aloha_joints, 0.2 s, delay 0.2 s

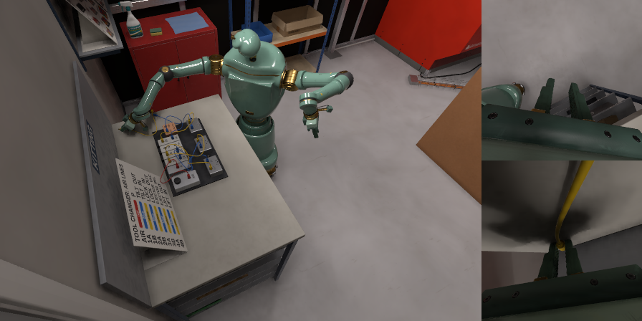R joints 111 56 -115 60 -152 81 70, 636 -654 865, 21 -72 -66, 96 28 0, 13. L joints 167 62 -137 107 150 -137 -1, 455 448 1038, -5 39 -92, 99 11 -1, 26. Torso joints 193. Base. Camera 1438 386 2020, -56 -20 -80, -33 94 0
[2.913, 1.081, -2.397, 1.866, 2.625, -2.390, -0.021, 0.24, 1.938, 0.974, -2.014, 1.055, -2.644, 1.419, 1.229, 0.12, 0.193, 0.000, 0.000, 0.000]

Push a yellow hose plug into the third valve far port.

[2.913, 1.080, -2.397, 1.866, 2.625, -2.390, -0.021, 0.24, 1.936, 0.973, -2.012, 1.052, -2.641, 1.414, 1.229, 0.00, 0.193, 0.000, 0.000, 0.000]
